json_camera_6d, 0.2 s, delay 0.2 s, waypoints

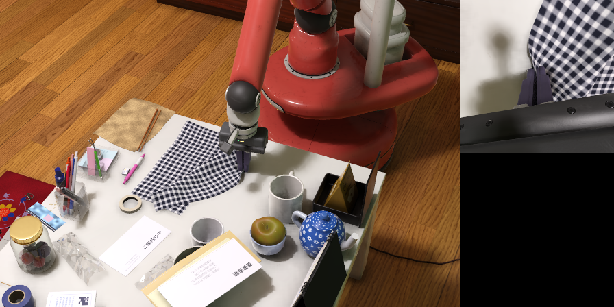R 35 31 1659, 2 72 69, -97 -16 20, 2. Camera 1188, -2 -72 -69
{"arm": {"position": [0.035, 0.031, 1.659], "rotation": [-0.253, 0.674, -0.694, -0.967, -0.158, 0.199], "gripper": 0.002}}

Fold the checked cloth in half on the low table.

{"arm": {"position": [0.022, 0.005, 1.642], "rotation": [-0.351, 0.649, -0.676, -0.935, -0.205, 0.289], "gripper": 0.000}}
